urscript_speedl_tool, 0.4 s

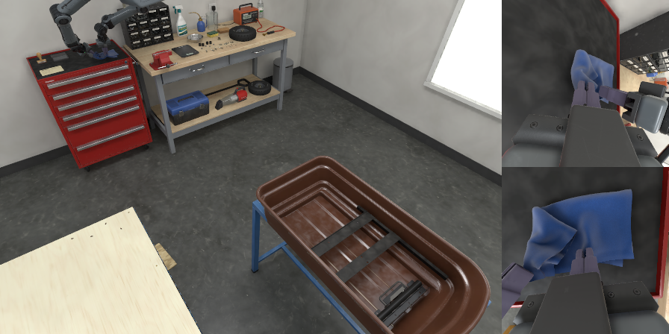R -1136 1048 2465, -19 96 23, 78 0 62, 5. L -1214 1021 2403, 9 58 81, 71 -61 36, 4. Base. Camera 2049, 0 68 74, 100 0 0

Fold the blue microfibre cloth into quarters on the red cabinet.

speedl(in_tool([-0.004, 0.015, 0.033, 0.03, 0.00, -0.10]), a=5) # right
rq_move(255) # right
speedl(in_tool([0.000, 0.000, 0.000, 0.00, 0.00, 0.00]), a=5) # left
rq_move(255) # left
set_base([0.000, 0.000, 0.000])
